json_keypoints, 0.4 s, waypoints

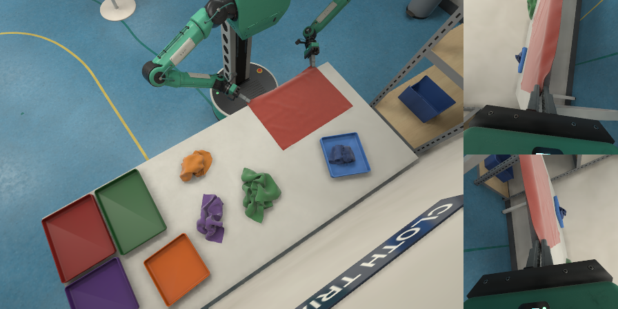R 377 -239 783, 85 47 -24, 27 0 96, 4. L 376 231 782, 85 -46 -24, -27 0 -96, 7. Base. Camera 1008 -716 2015, -31 17 -94, 52 85 -1
{"right": {"points": [274.8, -295.4, 811.9, 373.2, -238.6, 771.4, 379.8, -238.6, 794.9]}, "left": {"points": [274.1, 286.6, 810.4, 372.7, 230.8, 768.7, 380.0, 230.9, 794.5]}, "base": [0.0, 0.0, 0.000]}

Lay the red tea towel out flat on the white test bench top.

{"right": {"points": [275.1, -295.7, 816.5, 374.0, -238.8, 778.1, 379.5, -238.8, 797.3]}, "left": {"points": [275.2, 286.6, 815.5, 374.5, 230.7, 776.2, 380.5, 230.9, 797.2]}, "base": [-0.1, 0.0, 0.000]}
